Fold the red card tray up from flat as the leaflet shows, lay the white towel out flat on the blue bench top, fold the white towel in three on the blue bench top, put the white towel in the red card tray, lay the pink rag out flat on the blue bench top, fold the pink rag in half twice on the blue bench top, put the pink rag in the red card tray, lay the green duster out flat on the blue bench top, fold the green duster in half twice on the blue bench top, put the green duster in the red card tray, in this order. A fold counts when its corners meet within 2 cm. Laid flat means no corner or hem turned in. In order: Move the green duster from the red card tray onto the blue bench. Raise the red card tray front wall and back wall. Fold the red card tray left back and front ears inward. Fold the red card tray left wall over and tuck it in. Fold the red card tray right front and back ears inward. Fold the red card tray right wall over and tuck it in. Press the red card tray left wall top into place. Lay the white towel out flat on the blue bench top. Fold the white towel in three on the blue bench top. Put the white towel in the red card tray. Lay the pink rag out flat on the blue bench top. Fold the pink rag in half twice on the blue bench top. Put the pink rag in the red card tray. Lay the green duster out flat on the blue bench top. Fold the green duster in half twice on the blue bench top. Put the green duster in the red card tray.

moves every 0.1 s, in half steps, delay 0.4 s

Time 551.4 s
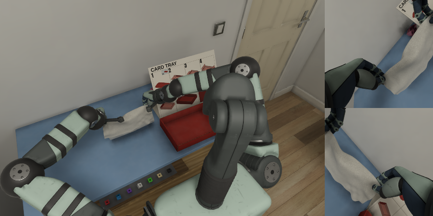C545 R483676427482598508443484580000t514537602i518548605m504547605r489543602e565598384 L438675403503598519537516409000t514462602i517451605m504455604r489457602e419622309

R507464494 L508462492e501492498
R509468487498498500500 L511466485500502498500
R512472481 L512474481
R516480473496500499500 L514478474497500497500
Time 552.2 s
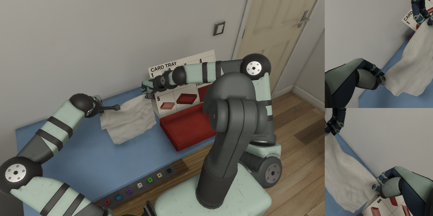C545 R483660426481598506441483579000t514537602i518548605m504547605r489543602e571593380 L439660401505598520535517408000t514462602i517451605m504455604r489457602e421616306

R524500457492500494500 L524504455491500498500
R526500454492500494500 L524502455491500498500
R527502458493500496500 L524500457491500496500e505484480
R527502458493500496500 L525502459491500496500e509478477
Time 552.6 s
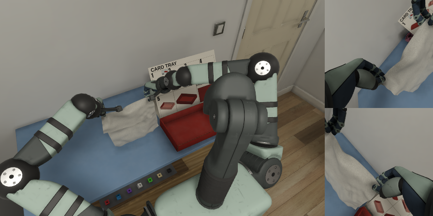C545 R488659418484599501441490580000t514537602i518548605m504547605r489543602e574590377 L444659393508599513535510407000t514462602i517451605m504455604r489457602e421614303

R526502456492500494500 L523502461491500496500e509478479
R524502457492500494500 L523504459491500496500
R523502461492500494500 L522504457491500498500e505484480
R521502462492500494500 L521502460491500498500e509480479
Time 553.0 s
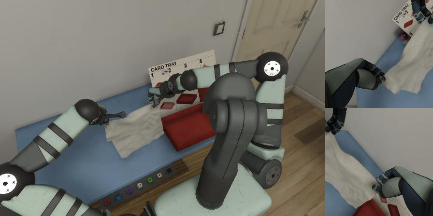C545 R493660408488599496441497580000t514537602i518548605m504547605r489543602e578588374 L449660383510599507536503407000t514462602i517451605m504455604r489457602e422611298

R520502464493500496500 L520502466491500496500
R517502471495500495500 L519502470
R515502476495500497500e510506508 L516500475495502497500
R513502476497500497500e510510516 L513500476
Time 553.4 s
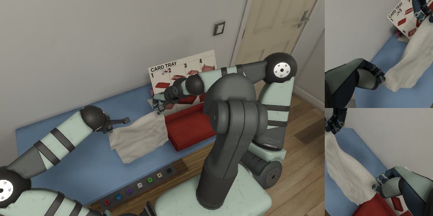C545 R498661399493599490441504580000t514537602i518548605m504547605r489543602e581586371 L453661374512599501536496407000t514462602i517451605m504455604r489457602e423607294

R512504481497500497500 L512500481496500499500
R509502487 L509500487
hold
L501498498
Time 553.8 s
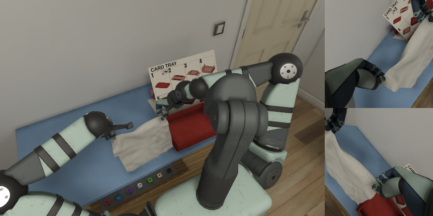C545 R502661393496599486441509580000t514537602i518548605m504547605r489543602e584587371 L457661368515599496535491407000t514462602i517451605m504455604r489457602e423606291

hold
hold
R501500498
hold
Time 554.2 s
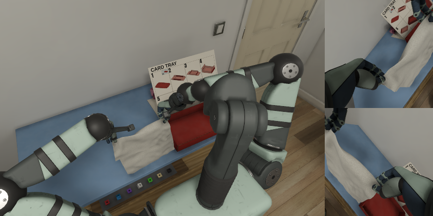C545 R503662391497599485441510580000t514537602i518548605m504547605r489543602e584587371 L458662366515599494535489407000t514462602i517451605m504455604r489457602e424606291

hold
hold
hold
hold
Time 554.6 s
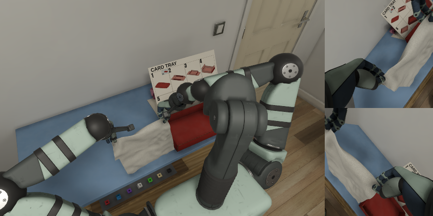C545 R503662391497599485441510580000t514537602i518548605m504547605r489543602e584587371 L458662366515599494535489407000t514462602i517451605m504455604r489457602e424606291

hold
hold
hold
hold
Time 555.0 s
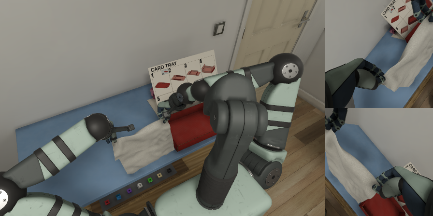C545 R503662391497599485441510580000t514537602i518548605m504547605r489543602e584587371 L458662366515599494535489407000t514462602i517451605m504455604r489457602e424606291

hold
hold
hold
hold
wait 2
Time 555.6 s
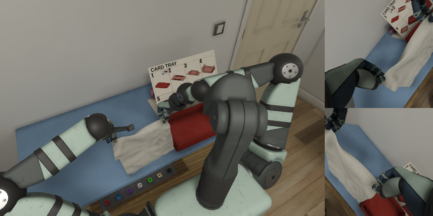C545 R503662391497599485441510580000t514537602i518548605m504547605r489543602e584587371 L458662366515599494535489407000t514462602i517451605m504455604r489457602e424606291

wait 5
R495512497500500502500 L498510499
R487524497 L491520498502500501500
R484528500502500501500 L487526499
R484528500503500503500 L487528499502500501500
R486528501503500503500 L488528501504500501500
R487528505502500501500 L489528505
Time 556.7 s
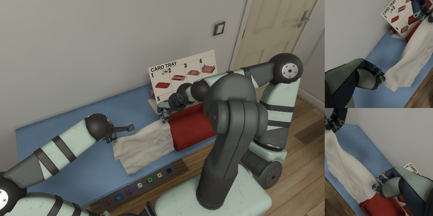C545 R502664391496599485441510580000t514537602i518548605m504547605r489543602e582588372 L457663366515599495535490407000t514462602i517451605m504455604r489457602e423607290

R487530514504500501500 L488530511502500501500
R484532520505500503500 L486530518505500503500
R484532525505500503500 L483532523505500503500
R482530525505500503500 L482534525505500503500
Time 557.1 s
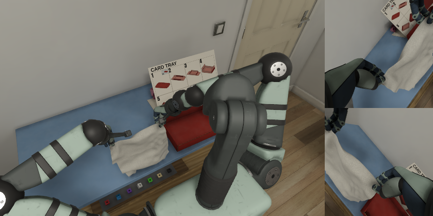C545 R498670391495599487441508580000t514537602i518548605m504547605r489543602e577589375 L454669367514599497535492407000t514462602i517451605m504455604r489457602e420611290

R482530527505500503500e474524527 L480532528505500503500
R484532527505500503500 L481530530505500503500
R484534527504500501500 L481532530503500503500
R480534528504500501500 L483534531503500503500
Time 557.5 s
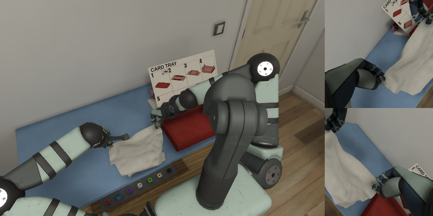C545 R494677396494599490441504580000t514537602i518548605m504547605r489543602e570592379 L450677371512599500535495406000t514462602i517451605m504455604r489457602e418614293

R479534532505500503500 L484534533505500503500
R480532536 L482534535505498503500
R483534539502500501500 L481536538505498503500
R483536539505502503500 L481536538
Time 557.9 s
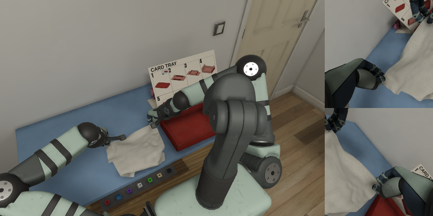C545 R490685403493600493441501580000t514537602i518548605m504547605r489543602e564597384 L445684378510599502535498406000t514462602i517451605m504455604r489457602e417618298

R481538540505502503500 L481538538503500503500e497532530
R479536538504500501500 L481538538505500503500
R479534540504500501500 L481538540504498501500
R479532540505502503500 L481536540505498503500
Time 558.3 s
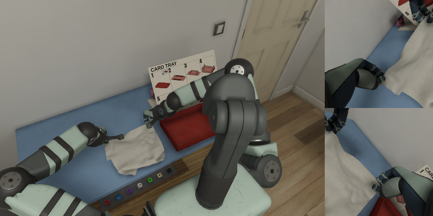C545 R485692411491600496441498581000t514537602i518548605m504547605r489543602e559604388 L441692387508600505536502407000t514462602i517451605m504455604r489457602e417623304

R479534538 L479534538
R479534538503500503500 L479534538503500503500
R480532536503500503500 L480534536
R484532535504502501500 L482532535502498501500
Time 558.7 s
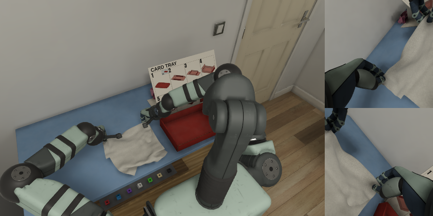C545 R479701421490600499441495581000t514537602i518548605m504547605r489543602e553611392 L436701396507599507536504407000t514462602i517451605m504455604r489457602e417629310

R485528531 L484528535
R485526529 L485524533502498501500
R485526531502502501500 L485524531
R485528533 L483524531503500503500
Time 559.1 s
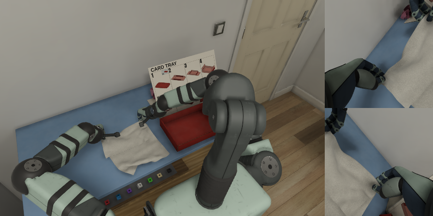C545 R475708429489599501442493581000t514537602i518548605m504547605r489543602e548619394 L431709405505599509537506407000t514462602i517451605m504455604r489457602e419634317

R485530533502500501500 L481526532
R485530533 L483528531502498501500
R485530533502502501500 L483528531502498501500
R487526530 L485526529
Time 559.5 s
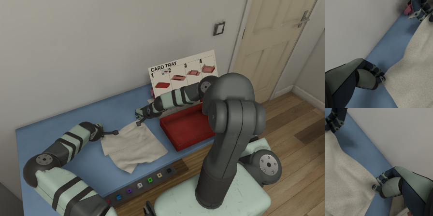C545 R471715436489599503443491582000t514537602i518548605m504547605r489543602e543627395 L427715412504599510538508408000t514462602i517451605m504455604r489457602e422638323

R492514517502500501500 L492516517
hold
R503498497502500500500
hold
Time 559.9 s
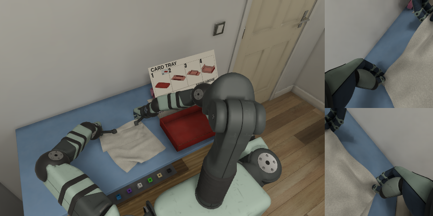C545 R467722444489599504444490582000t514537602i518548605m504547605r489543602e538636396 L422722420503599511538509408000t514462602i517451605m504455604r489457602e425644329

hold
hold
R502500501
L500498500
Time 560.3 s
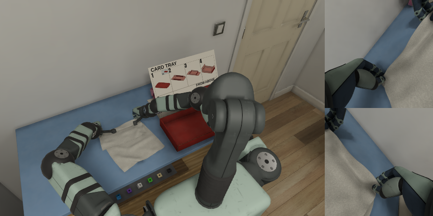C545 R466723446489599505443489582000t514537602i518548605m504547605r489543602e538637395 L422723421503599512538510408000t514462602i517451605m504455604r489457602e425644330

hold
hold
hold
hold
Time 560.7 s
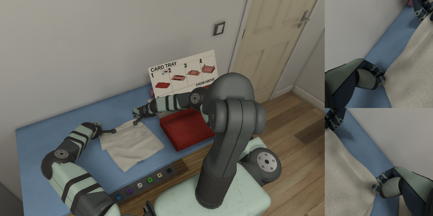C545 R466723446489599505443489582000t514537602i518548605m504547605r489543602e538637396 L421723421503599512538510408000t514462602i517451605m504455604r489457602e426644330

Lt500493497i500509497m500501500r500499500
L500498500t500502501i500503499m500498501r500496500
Lt499512502i500496500m500492501r500490500
Lt499514502i500494500m500491501r500490500
Lt499514502
Lt500506501
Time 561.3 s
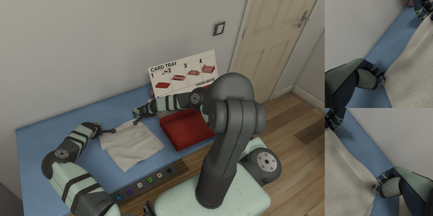C545 R466723446489599505443489582000t514537602i518548605m504547605r489543602e538637396 L421723422503599512538510408000t514462602i518451605m503455604r489456602e426645330

L502498500i500499500
Li500499500m500499500r500498500
Lt500503500i500496500m500496500r500495500
L502500500r500496500
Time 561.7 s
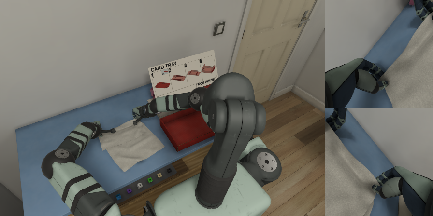C545 R466723446489599505443489582000t514537602i518548605m504547605r489543602e538637396 L421723422503599512538510408018t512477605i518446605m503446605r489446602e426645330

hold
L501498498
hold
Lt500501500m500499500r500499500
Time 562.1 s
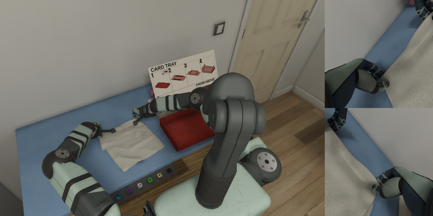C545 R466723446489599505443489582000t514537602i518548605m504547605r489543602e538637396 L421723422503599512538510408023t513478605i518443605m503443605r489442602e426645330

Lt500504500i500496500m500496500r500496500
L502496500m500496500r500496500
Lt500504500
hold
Lr500499500
Lm500499500
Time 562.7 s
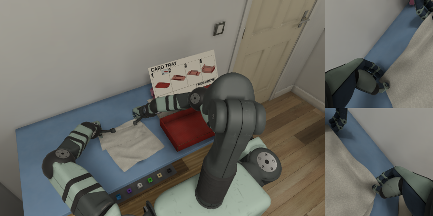C545 R466723446489599505443489582000t514537602i518548605m504547605r489543602e538637396 L421723422503599512538510408029t512481605i518440605m503440605r489439602e426645330

L502498500t500504500i500496500m500496500r500496500
Lm500496500r500496500
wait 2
Li500499500
hold
